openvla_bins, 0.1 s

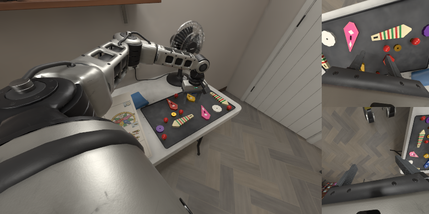R 338 47 129, 0 70 72, -66 -54 52, 110. L 160 -32 624, 0 70 71, -100 6 -6, 57. Base. Head 49 46. Camera 1264, 0 -70 -72

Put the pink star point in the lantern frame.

128 128 128 128 128 128 255 143 131 128 129 129 130 133 128 128 128 128 128
